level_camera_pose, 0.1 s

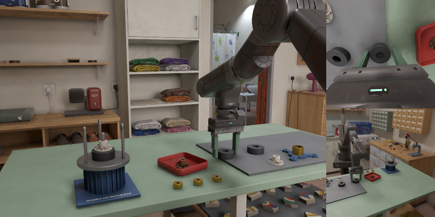R 205 294 890, 0 100 0, -94 0 -34, 67. Camera 318, 0 16 99, 100 1 0
R551573472500600500406500466067

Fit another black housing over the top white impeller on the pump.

R551573472500600500406500466063
